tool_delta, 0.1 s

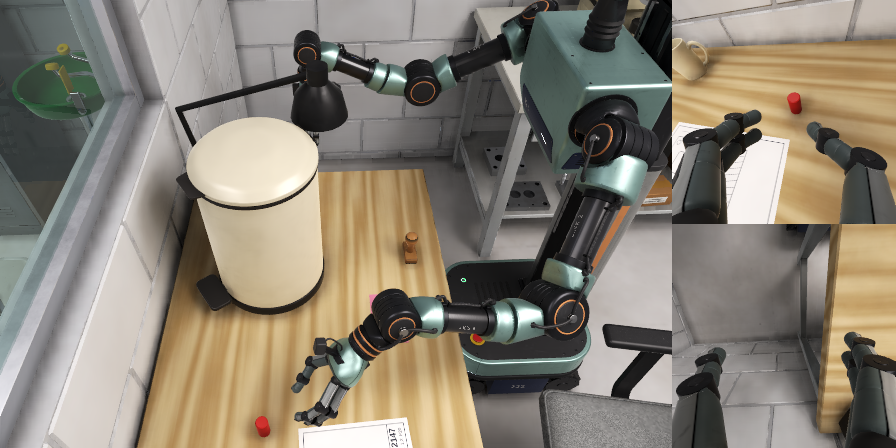R -84 883 1206, 0 100 0, 3 0 -100, 126, tips 0 -75 146, 12 74 147, -12 74 147. L -76 891 393, -70 62 -36, -27 25 93, 50, tips 0 34 145, 12 -33 147, -12 -33 147. Camera 985, -1 73 68, 100 2 0

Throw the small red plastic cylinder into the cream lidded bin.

R500500500500500500500 L503507507493495482501t500500500i500500500m500500500
